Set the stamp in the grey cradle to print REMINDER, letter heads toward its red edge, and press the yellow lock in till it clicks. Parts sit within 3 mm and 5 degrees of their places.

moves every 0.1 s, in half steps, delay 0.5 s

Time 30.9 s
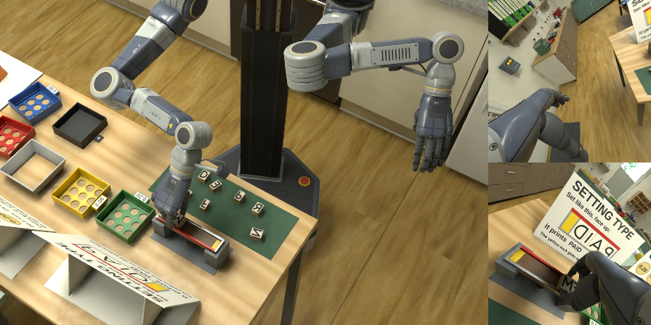C554 R463828445500600500446500416014t515526624i515566625m507545563r490543556l478542551e420789520 L605776463500600500513500599096t515512623i521394624m504394625r487393622l472396602e538735488

R499486502i500506500m500499505r500498504l501498502
R500476504i500504500m500498507r500499503l500499503e495484492
R502472508m500498507r500498506l501498506
R502476515500502500500t500499500m499500506r500500504l500499504
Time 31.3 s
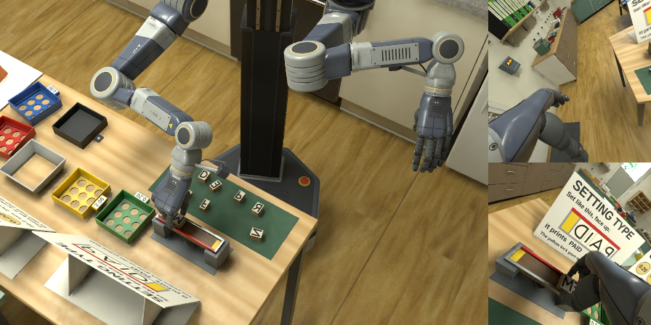C554 R463828445500600500446501416018t515524624i515569625m507545563r490543556l478542551e420789520 L605776463500600500513500599096t515512623i521394624m504394625r487393622l472396602e539735488

R507488545500506500500r500500504l500500503
R515502578500510500500m500501503r500500502l500500502
R516524598499512502500r500500502e493532533
R514544601500512500500r500500502e494538543
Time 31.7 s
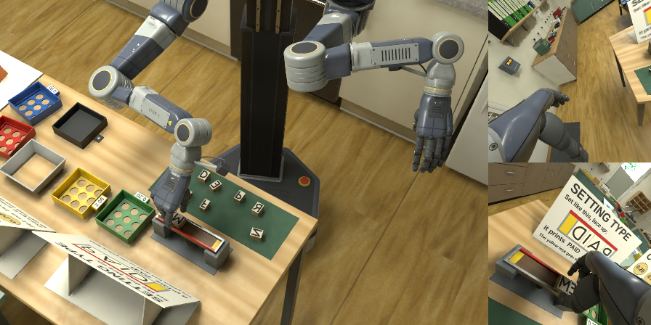C554 R463824445500600500446500416022t515521624i515574625m507543570r490541560l478540555e419787520 L605776463500600500513500599096t515512623i521394624m504394625r487393622l472396602e539735488

R510556585500510500500l500500501e497540546
R507558564502508501500r500499501e499536539
R503548537r500499501
R500532514
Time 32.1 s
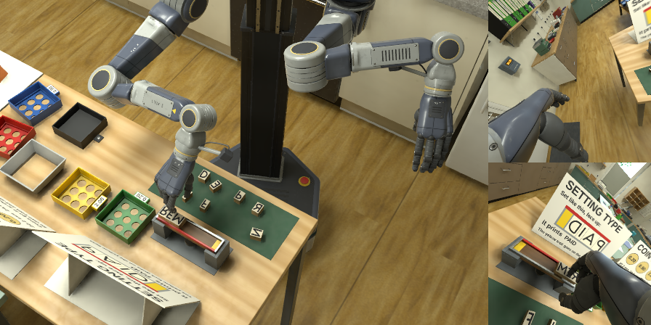C554 R466825460500600500441500419024t515520624i515574625m506544574r490541564l478540558e418791524 L605776463500600500513500599096t515512623i521394624m504394625r487393622l472396602e539735488

R500516504
R501506503
hold
hold
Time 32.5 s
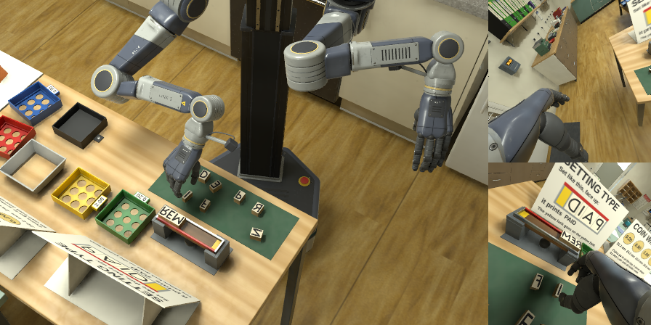C554 R467836474500600500436500423024t515520624i515574625m507544574r490540566l478540559e417799533 L605776463500600500513500599096t515512623i521394624m504394625r487393622l472396602e538735488

R501510503
R499524502
R499528502
R500526504
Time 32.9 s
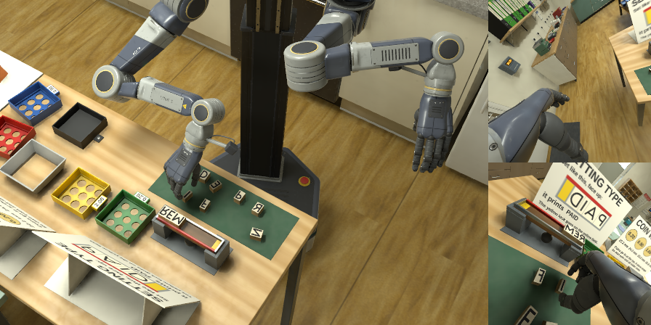C554 R467839474500600500436500423024t515520624i515574625m507544574r490540566l478540559e417800534 L605776463500600500513500599096t515512623i521394624m504394625r487393622l472396602e538735488

R500516504
R499504502
hold
hold
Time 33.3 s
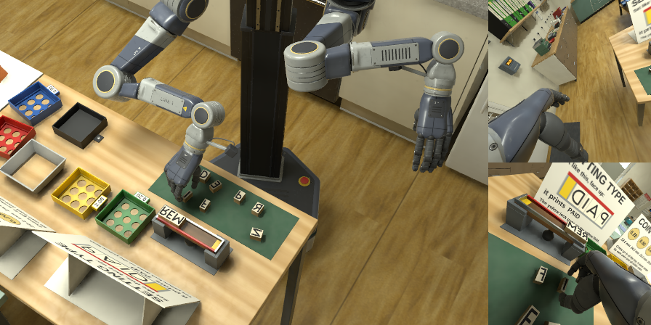C554 R467843474500600500436500423024t515520624i515574625m507544574r490540566l478540559e418801536 L605776463500600500513500599096t515512623i521394624m504394625r487393622l472396602e538735488

Rt500504500i500495500
hold
Rt500504500i500495500
Rt500503500i500495500
Rt500503500i500495500
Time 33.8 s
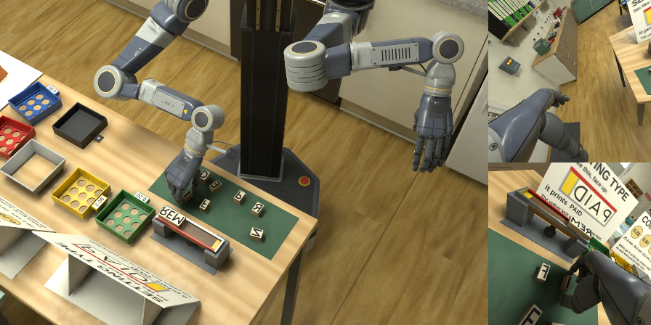C554 R467845474500600500436500423024t515520624i515574625m507544574r490540566l478540559e418802537 L605776463500600500513500599096t515512623i521394624m504394625r487393622l472396602e538735488

Rt500503500i500495500
R502492501i500496499
R502480501t500509498i501491497m500500497r500500497l501500498e496490491
R500460500t501514496i502487495e496484483
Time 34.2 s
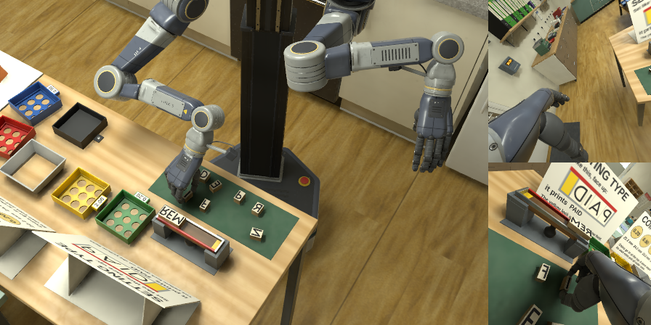C554 R467845474500600500436500423016t515524624i515568626m507544574r490540566l478540559e418802537 L605776463500600500513500599096t515512623i521394624m504394625r487393622l472396602e538735488

R499440494500498500500i502488496m500500497r500500497l501500497e496480476
R502430482501496498500t501515497i502487497m500500497r500500497e500476467
R502430466502496497500t501514497m500500497r500500497l500500498e508470458
R505436451505496496500m500500497r500500497l500500498e509466451
